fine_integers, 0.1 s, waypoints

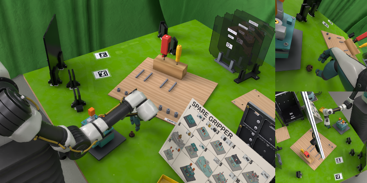R 535 -103 51, 0 1 -100, 40 92 1, 30, tips 15 24 124, 24 69 125, 6 69 125, -10 40 66, -21 39 60. Base. Camera -83 -826 1088, 49 57 -66, 78 -63 3
53480,-10308,5127,6426,30738,88,2975,1534,2430,12410,2411,6888,12509,620,6922,12501,-1006,4020,6586,-2103,3908,5952,0,0,0

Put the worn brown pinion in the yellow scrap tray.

52379,-10637,4901,7160,30621,37,2968,1536,2508,12417,2394,6879,12510,614,6878,12511,-1010,4054,6587,-2060,3909,5953,8,-55,4
